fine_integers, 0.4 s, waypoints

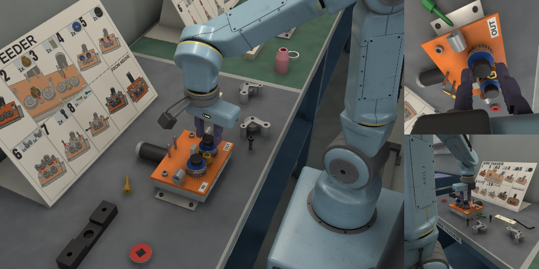R 364 145 92, 1 0 -100, -99 15 -1, 31. Camera 63 773 698, 33 -68 -66, -91 -41 -3
36383,14506,9228,-20461,23742,-13,3102

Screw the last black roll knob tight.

36071,15681,9228,-28374,13412,35,3101
